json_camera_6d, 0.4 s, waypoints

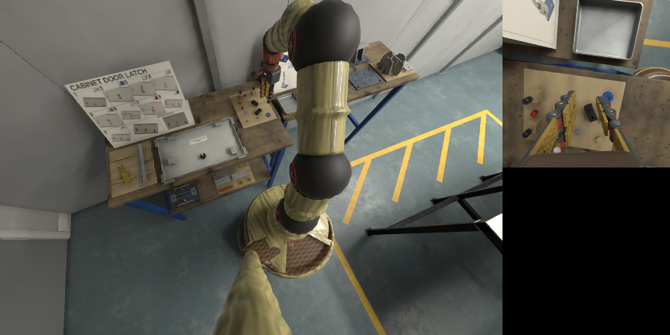R 81 -370 875, -1 33 94, 52 81 -28, 35. Base. Camera 755, 0 -39 -92
{"arm": {"position": [0.081, -0.370, 0.875], "rotation": [0.857, -0.483, 0.180, 0.516, 0.810, -0.280], "gripper": 0.035}, "base": [0.000, 0.000, 0.000]}

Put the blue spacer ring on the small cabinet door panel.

{"arm": {"position": [0.094, -0.316, 0.886], "rotation": [0.856, -0.477, 0.199, 0.517, 0.787, -0.335], "gripper": 0.035}, "base": [0.000, 0.000, 0.000]}
